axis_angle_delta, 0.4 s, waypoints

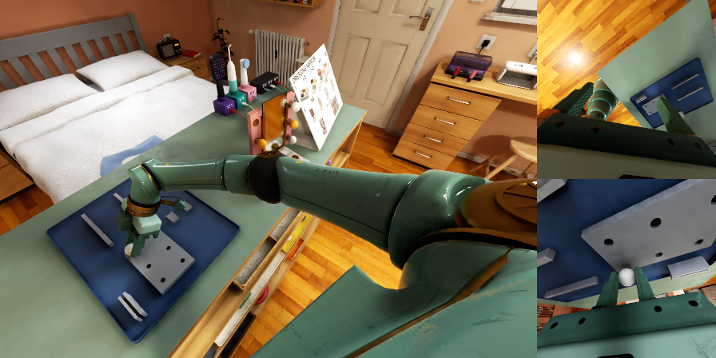R 529 85 43, -8 55 -83, -99 -15 0, 28. L 370 369 393, 1 0 -100, 87 -50 0, 110. Base. Head -36 47. Camera 116 -46 577, 55 -40 -73, -59 -81 0

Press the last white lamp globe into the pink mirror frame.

right position: 0.0 0.0 1.3; rotation: 0.57 0.82 -0.01 0.2; gripper: 0.0
left position: 0.0 0.0 0.0
base: 0.0 0.0 0.0
